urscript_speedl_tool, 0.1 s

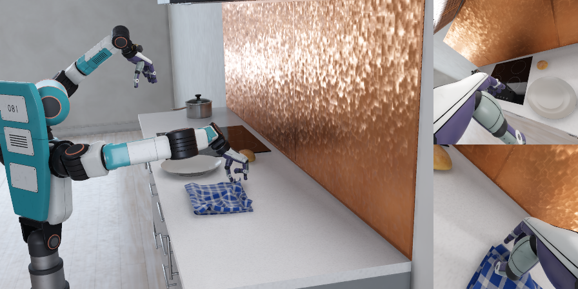R 54 674 1995, 0 100 0, 98 0 20, 22, tips 15 19 122, 15 76 123, 7 36 87, -8 31 78, -19 32 70. L -310 301 2175, 0 100 0, -56 0 -83, 93, tips 15 10 122, 21 -103 119, 4 -105 123, -13 -106 119, -28 -102 98. Camera 1615, -1 26 97, 100 5 0

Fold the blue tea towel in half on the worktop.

speedl(in_tool([-0.001, 0.003, 0.003, 0.00, 0.00, 0.00]), a=5) # right
rq_move(194) # right
set_thumb([0.000, 0.000, 0.000]) # right
set_index([0.000, 0.000, 0.000]) # right
set_middle([0.000, 0.000, 0.000]) # right
set_ring([0.000, 0.000, 0.000]) # right
set_little([0.000, 0.000, 0.000]) # right
speedl(in_tool([0.000, 0.000, 0.000, 0.00, 0.00, 0.00]), a=5) # left
rq_move(0) # left
set_thumb([0.000, 0.000, 0.000]) # left
set_index([0.000, 0.000, 0.000]) # left
set_middle([0.000, 0.000, 0.000]) # left
set_ring([0.000, 0.000, 0.000]) # left
set_little([0.000, 0.000, 0.000]) # left
